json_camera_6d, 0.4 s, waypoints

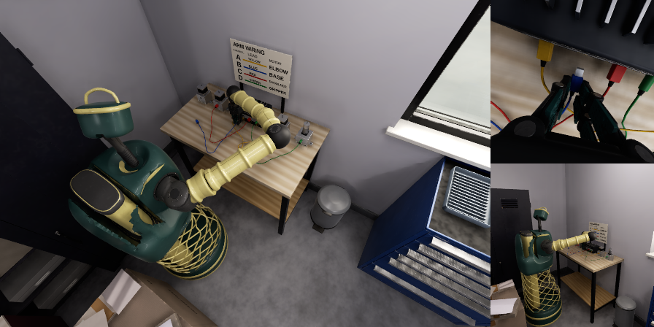R -50 -291 1569, 8 55 83, 83 42 -36, 17. Base. Camera 1201, -8 -55 -83
{"arm": {"position": [-0.050, -0.291, 1.569], "rotation": [0.545, -0.720, 0.429, 0.835, 0.419, -0.358], "gripper": 0.017}, "base": [0.000, 0.000, 0.000]}

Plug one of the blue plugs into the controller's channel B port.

{"arm": {"position": [-0.039, -0.303, 1.578], "rotation": [0.552, -0.720, 0.421, 0.830, 0.423, -0.364], "gripper": 0.000}, "base": [0.000, 0.000, 0.000]}
